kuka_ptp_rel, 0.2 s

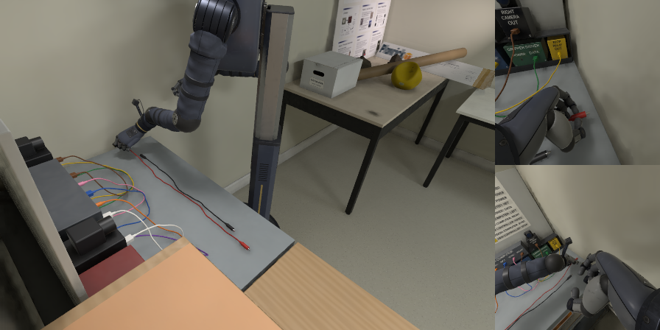R joints -42 4 11 125 73 -54 -9, 281 -122 223, 3 85 -53, 100 -4 0, 15, tips 17 25 106, 18 68 107, 6 44 74, -10 40 66, -21 39 59. L joints 15 2 -53 64 -37 -62 134, 522 30 36, 43 -30 -85, -58 -82 0, 1, tips 18 -34 106, 18 -57 108, 7 -44 67, -10 -41 60, -21 -40 54. Torso joints 881. Base. Camera -91 1106 786, 4 -81 -59, -99 -9 6

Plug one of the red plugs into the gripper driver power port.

R: GRIP(14.8)
L: PTP_REL {A1 -0.45, A2 0.96, A3 2.05, A4 3.85, A5 1.49, A6 -3.28, A7 -1.63}
L: GRIP(0.0)
